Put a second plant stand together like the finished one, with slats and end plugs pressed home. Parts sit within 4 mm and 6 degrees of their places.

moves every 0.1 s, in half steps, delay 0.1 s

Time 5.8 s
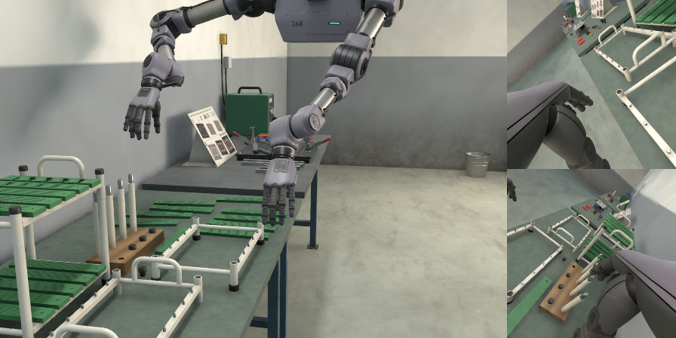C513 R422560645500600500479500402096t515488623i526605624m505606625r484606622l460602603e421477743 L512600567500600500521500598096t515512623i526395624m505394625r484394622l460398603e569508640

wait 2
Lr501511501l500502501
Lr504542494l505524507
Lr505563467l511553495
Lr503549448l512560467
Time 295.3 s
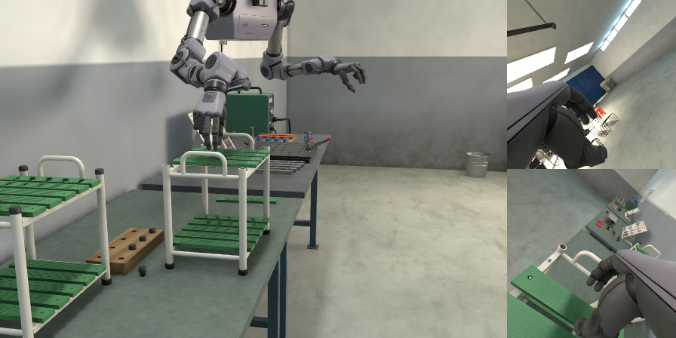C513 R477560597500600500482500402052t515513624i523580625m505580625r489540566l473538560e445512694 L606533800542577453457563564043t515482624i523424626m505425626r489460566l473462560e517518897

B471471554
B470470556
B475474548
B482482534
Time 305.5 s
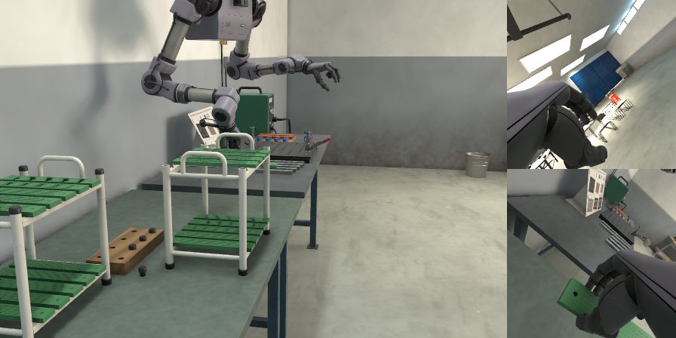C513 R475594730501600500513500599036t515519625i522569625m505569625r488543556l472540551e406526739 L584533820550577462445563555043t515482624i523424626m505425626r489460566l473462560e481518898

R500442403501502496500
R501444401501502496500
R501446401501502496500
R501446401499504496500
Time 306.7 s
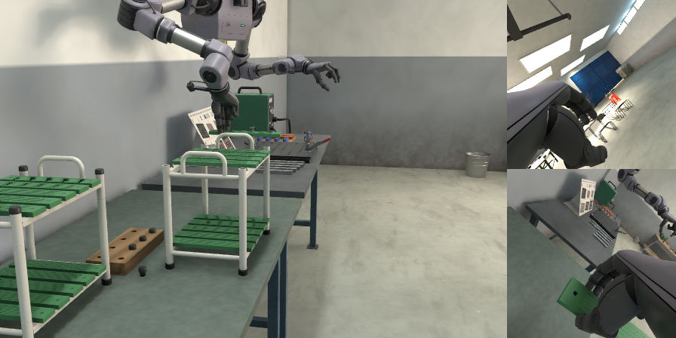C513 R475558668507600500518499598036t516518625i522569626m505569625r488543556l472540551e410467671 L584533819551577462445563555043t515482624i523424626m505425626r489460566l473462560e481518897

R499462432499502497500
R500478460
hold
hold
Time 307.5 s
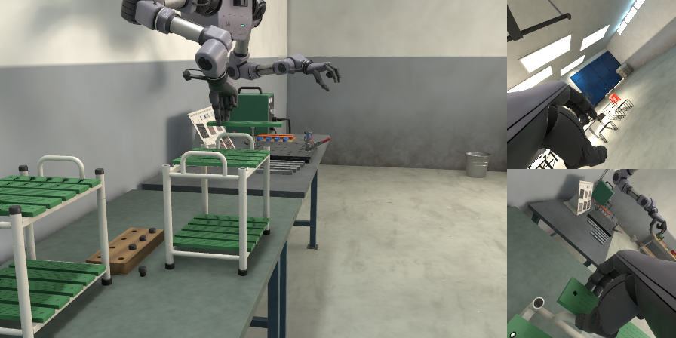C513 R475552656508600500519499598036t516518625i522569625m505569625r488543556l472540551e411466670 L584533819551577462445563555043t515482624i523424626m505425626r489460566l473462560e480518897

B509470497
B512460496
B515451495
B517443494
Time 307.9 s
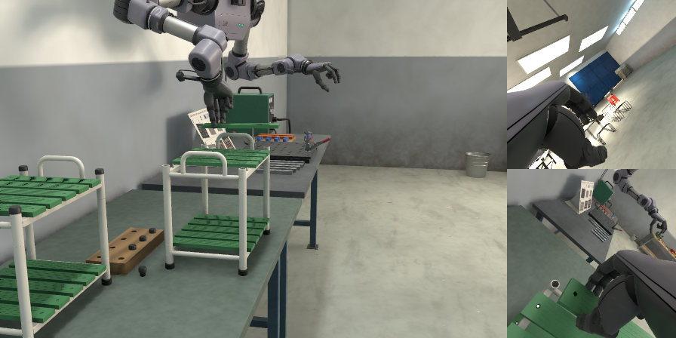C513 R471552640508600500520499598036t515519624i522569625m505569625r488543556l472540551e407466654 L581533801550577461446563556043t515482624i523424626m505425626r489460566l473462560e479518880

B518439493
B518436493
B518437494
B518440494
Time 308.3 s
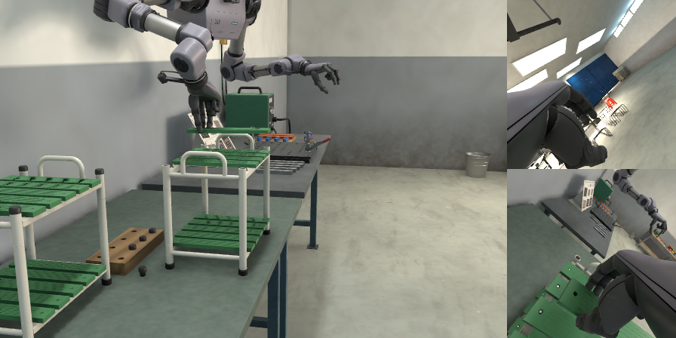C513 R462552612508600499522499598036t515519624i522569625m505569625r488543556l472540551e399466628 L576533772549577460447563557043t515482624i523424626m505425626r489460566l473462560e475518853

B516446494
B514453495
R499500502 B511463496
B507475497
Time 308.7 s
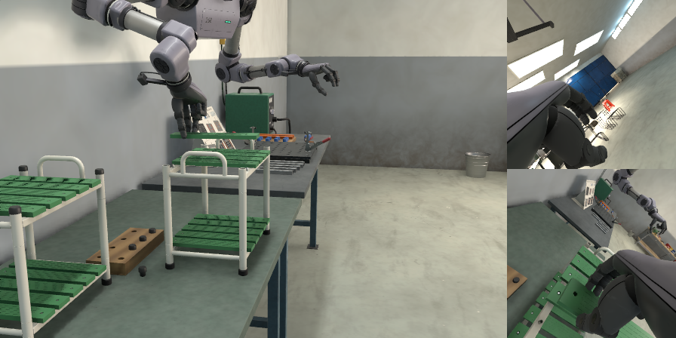C513 R455552591508600499523499597036t515518624i522569625m505569625r488543556l472540551e392466608 L571534749549577460447563557043t515482624i523424626m505425626r489460566l473462560e472518832

B503488499
hold
hold
hold
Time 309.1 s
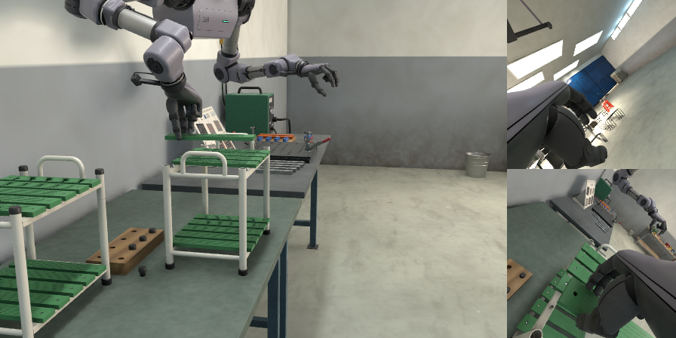C513 R454552589508600500523499597036t515519624i522569625m505569625r488543556l472540551e391465605 L571533746549577460448563557043t515482624i523424626m505425626r489460566l473462560e471518829

hold
hold
R500502500
R497520497
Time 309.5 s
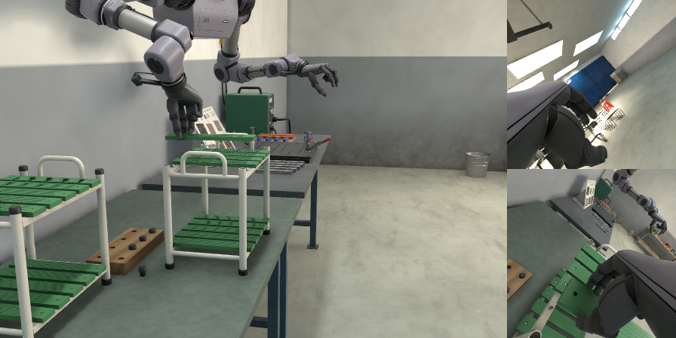C513 R454552589508600499523499597036t515519624i522569625m505569625r488543556l472540551e391466606 L571533746549577460448563557043t515482624i523424626m505425626r489460566l473462560e471518829

R495540496499500502500
R496556499
R499558497499500502500
R498552499
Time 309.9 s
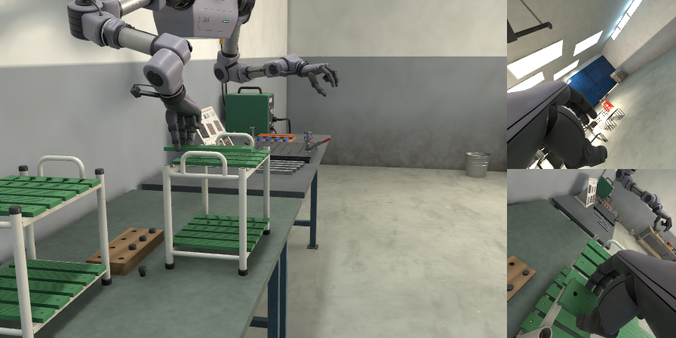C513 R453562588507600500523499597036t515519624i522569625m505569625r488543556l472540551e391484612 L571533746549577460448563557043t515482624i523424626m505425626r489460566l473462560e471518829

R500540500
R500522500
hold
Rt505539487
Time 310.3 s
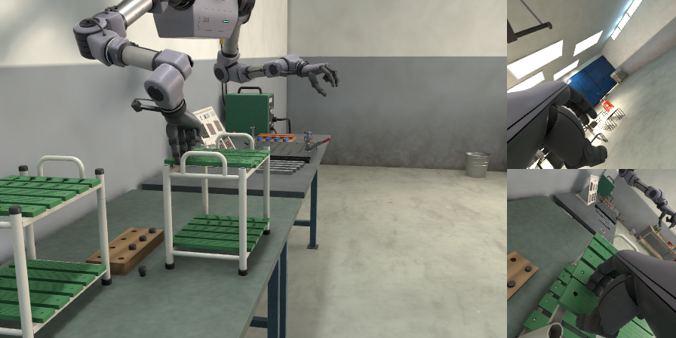C513 R453568588507600499523499597036t515519624i522569625m505569625r488543556l472540551e393491614 L571533746549577460448563557043t515482624i523424626m505425626r489460566l473462560e471518829

hold
R500500500
R500502500499500502500
R501504498
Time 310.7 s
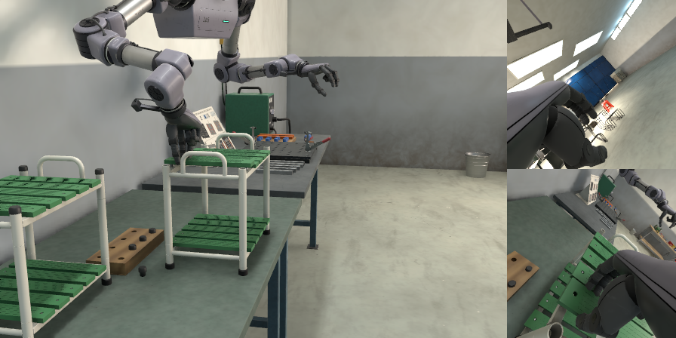C513 R453568588506600499523500597036t515518624i522569625m505569625r488543556l472540551e393491615 L571533746549577460448563557043t515482624i523424626m505425626r489460566l473462560e471518829

R500508500
R500510500
R500510500
R500510500
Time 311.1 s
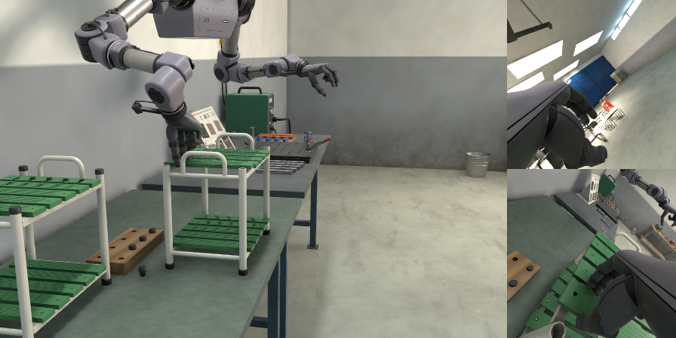C513 R453570588506600499523500597036t515518624i522569625m505569625r488543556l472540551e394494616 L571533746549577460448563557043t515482624i523424626m505425626r489460566l473462560e471518829

hold
hold
hold
R500502500498496499500
R500502500498494499500
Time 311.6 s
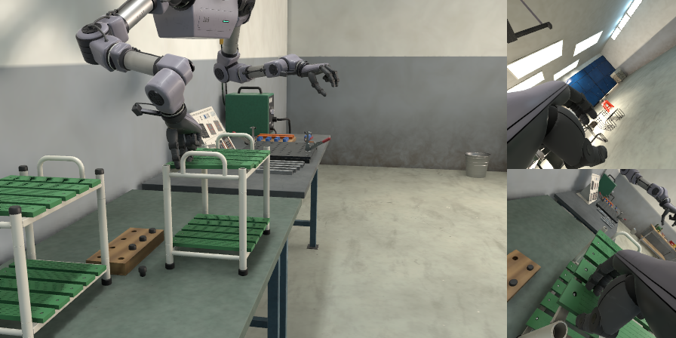C513 R453571588506600499523500597036t515518625i522569625m505569625r488543556l472540551e394495616 L571533746549577460448563557043t515482624i523424626m505425626r489460566l473462560e471518829

hold
hold
hold
R500500500499502502500
hold
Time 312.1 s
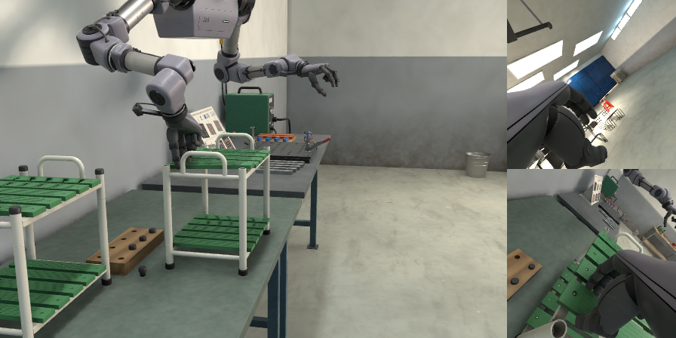C513 R453571588506600499521500598036t516518625i522569625m505569625r488543556l472540551e395495616 L571533746549577460448563557043t515482624i523424626m505425626r489460566l473462560e471518829

R500500500500500500500
hold
hold
R499500502500496500500
R499500502500494500500
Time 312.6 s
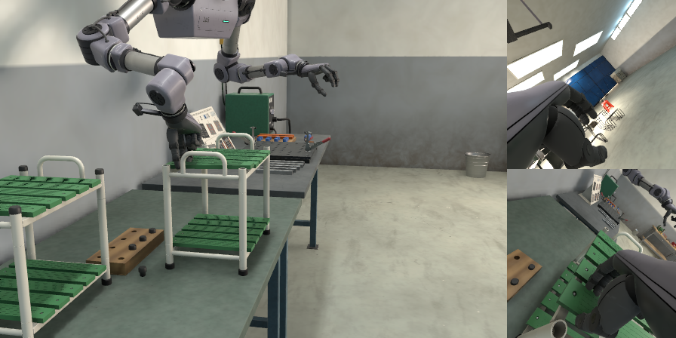C513 R453571588506600499521500598036t516518625i522569625m505569625r488543556l472540551e395495616 L571533746549577460448563557043t515482624i523424626m505425626r489460566l473462560e471518829

R499500502500494500500
hold
R500502500500502500500
R500502500500504500500
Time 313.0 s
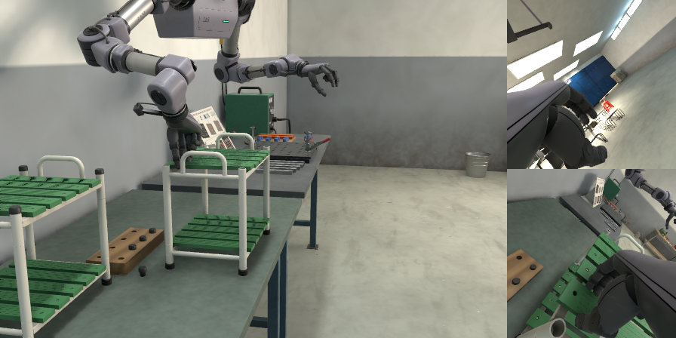C513 R453571588506600499519500598036t516518625i522569625m505569625r488543556l472540551e395496616 L571533746549577460448563557043t515482624i523424626m505425626r489460566l473462560e471518829

hold
R500500500
hold
hold
R500502500t501521496i499490498m500491497
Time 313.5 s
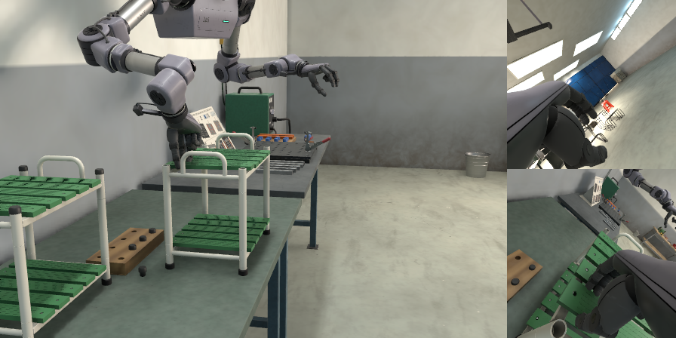C513 R453571588506600499520500598036t516518625i522569625m505569625r488543556l472540551e395496616 L571533746549577460448563557043t515482624i523424626m505425626r489460566l473462560e471518829

Rt500499500i500499500m500499500
Ri500501500m500501500
hold
Rt500501500i500501500m500502500
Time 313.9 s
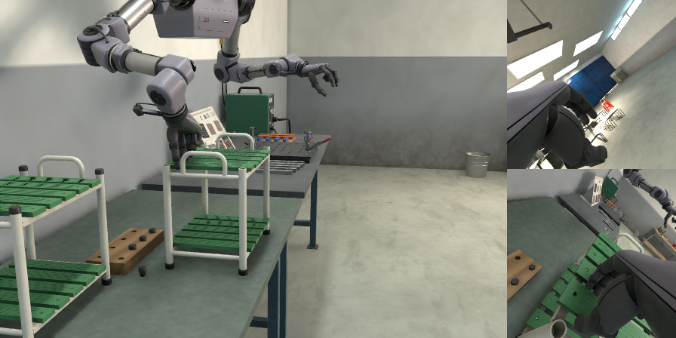C513 R453571588506600499520500598039t516516625i523571626m505569624r488543556l472540551e395496616 L571533746549577460448563557043t515482624i523424626m505425626r489460566l473462560e471518829

Rt500500499i500501500m500502500
Rt500496499i500505499m500506500
Rt500498500i501507500m500508501r500498504l500499504
Rt500501500i501507500m500509501r500497506l501498505
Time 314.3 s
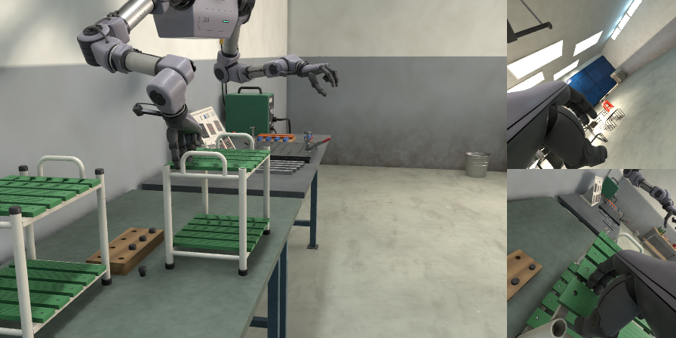C513 R453571588506600499520500598045t516513624i523574625m505573624r488542557l472540552e395496616 L571533746549577459448563557043t515482624i523424626m505425626r489460566l473462560e471518829

Rt499503500m500507501r500497507l501498506
R501496503t499505500i500501500m500502501r500499507l500499505
R503484503t500507500i500496500m500498501r500500504
R510480503499500502500t501516498i499491499m500492499r500501499l500500499
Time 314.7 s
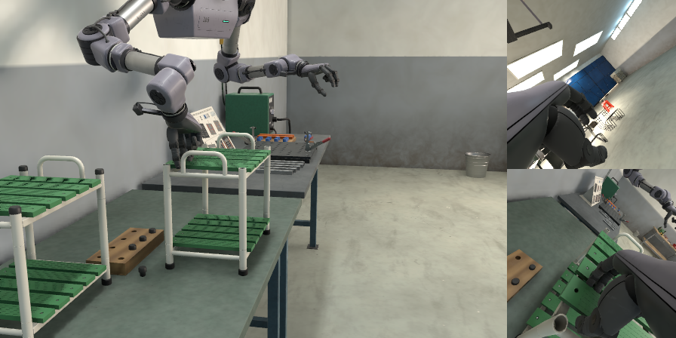C513 R453569588506600499520500598043t515519624i523576625m505576625r489540566l473538559e394494616 L571533746549577460448563557043t515482624i523424626m505425626r489460566l473462560e471518829

R516486501497502503500t502529492i499484497m500484496r500500497
R522494503496502505500t502528491i499484496m500484495r500500497l500500497
R524498504t499491503i500503501m500503502r500500503l500500502
R524498504499500504500t498483507i500506503m500506504r500500503
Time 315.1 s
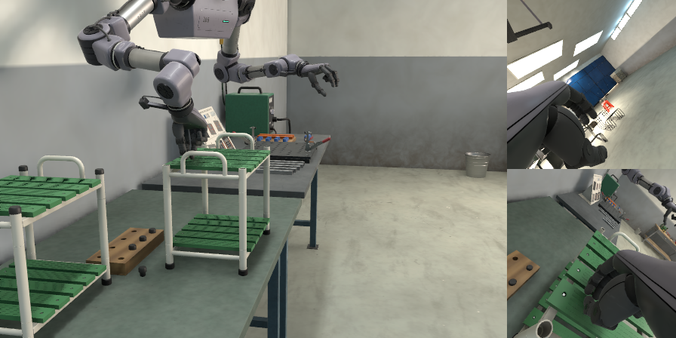C513 R457567589503600497521502598004t516543619i522561623m505562622r489540563l473538557e397497616 L571533746549577460448563557043t515482624i523424626m505425626r489460566l473462560e471518829

R525498502496500505500t499484505m500505503
R523500501496500505500t500498501i500498501m500497501
R521500499t500504500i500499500m500499500
R522500497499500502500t501515497i500494498m500495498r500500499l500500499
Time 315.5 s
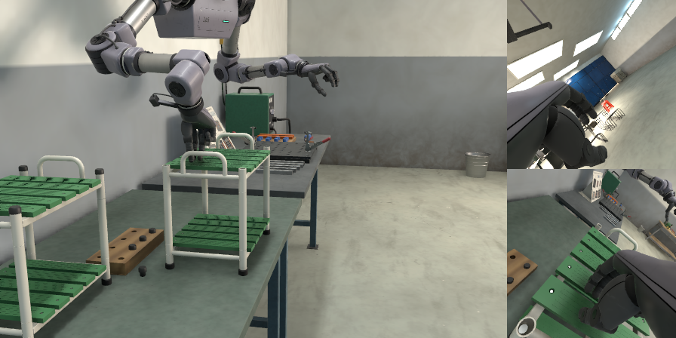C513 R462567589500600495521505598022t515529624i522566626m505566626r489540566l473538559e401502618 L571533746549577460448563557043t515482624i523424626m505425626r489460566l473462560e471518829

R523500493499500502500t500503500i500496500m500497500r500500501l500499500
R527502490t500502500i500496500m500496500r500500501
R525502487i500497501m500497501l500500501
R526504485t500502501i500495500m500495500
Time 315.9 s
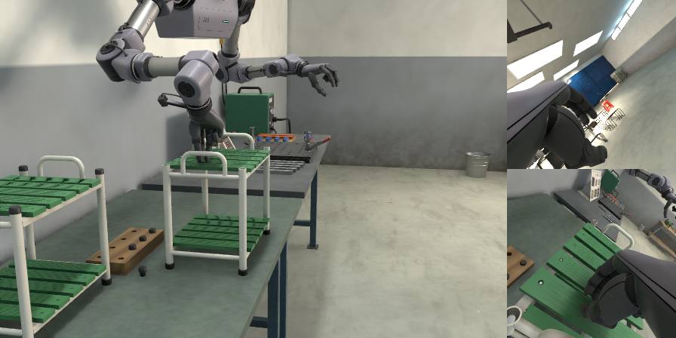C513 R467567587499600495521505598011t515535624i522561625m505561625r489540566l473537559e409507619 L571533746549577460448563557043t515482624i523424626m505425626r489460566l473462560e471518829

R526504485i500495500m500495500
R520506490t500504500i499494500m500495500
R511514493t500505500i499495500m500495500
R503520499t500505500i499494500m500495500
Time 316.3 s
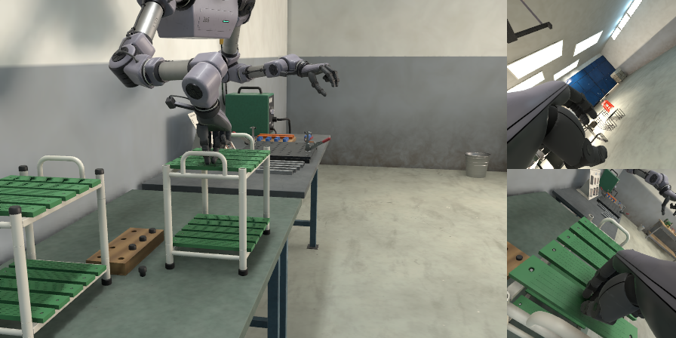C513 R472568584499600495521505598001t515539625i521554626m505555625r489540566l473538560e416510620 L571533746549577460448563557043t515482624i523424626m505425626r489460566l473462560e471518829

R499526502t500504500i500497500
R497530503t502519493i499489496m500491496r500500498l500500498
R497530503t504534483i499482491m500485491r500500497
R497522503t506540476i498478489m500482489r500500497l500500497
